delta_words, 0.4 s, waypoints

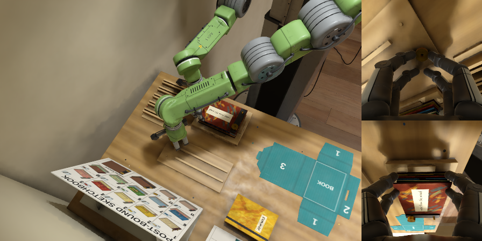R 8 963 548, 22 97 -12, 48 0 88, 84, tips 18 -50 147, 18 50 147, -18 56 146, -18 -54 146. L -105 999 421, 0 100 0, -44 0 90, 19, tips 18 17 147, 18 -18 147, -18 -11 147, -18 12 147. Base. Camera 1014, -8 89 45, 100 9 0

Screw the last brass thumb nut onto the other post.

R down 4 near 1 tipaway 0 open 1t500500500i500500500m500494501r500505500 L left 1 up 5 ccw 1 close 17t500497499i500503499m500500500r500500500 B500500500
